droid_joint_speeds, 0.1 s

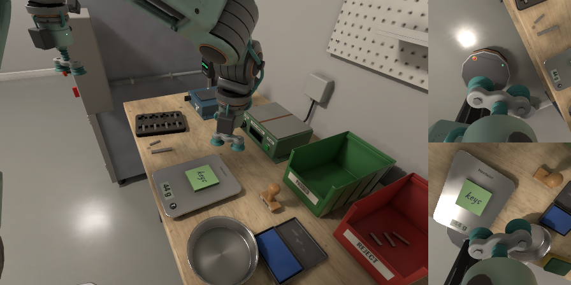R joints 147 -4 -45 109 -36 -44 -13, 462 -438 187, 0 0 -100, 0 -100 0, 40. L joints 152 -7 55 88 45 -62 11, 457 -46 290, 0 0 -100, 0 -100 0, 40. Torso joints 674. Camera 84 -516 501, 75 22 -63, 32 -95 5

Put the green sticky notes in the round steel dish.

[-0.23, -0.13, 0.31, 0.13, 0.08, 0.38, 0.22, 0.00, 0.00, 0.00, 0.00, 0.00, 0.00, 0.00, 0.00, 0.00, 0.000]
